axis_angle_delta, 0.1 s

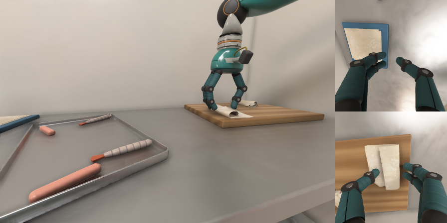R 496 -301 899, 0 1 -100, 12 99 1, 52, tips 0 -35 146, 12 34 146, -12 34 147. L 507 311 935, 21 0 -98, -98 1 -21, 21, tips 0 20 145, 12 -19 147, -12 -18 147. Base. Head -18 12. Camera 183 -29 957, 93 -30 -21, -31 -95 0

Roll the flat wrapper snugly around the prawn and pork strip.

right position: -0.1 0.0 -0.6; rotation: -0.76 -0.13 0.64 0.1; thumb: 0.0 0.0 0.0; index: 0.0 0.0 0.0; middle: 0.0 0.0 0.0
left gripper: 2.1; thumb: 0.0 0.0 0.0; index: 0.0 0.0 0.0; middle: 0.0 0.0 0.0
base: 0.0 0.0 0.0
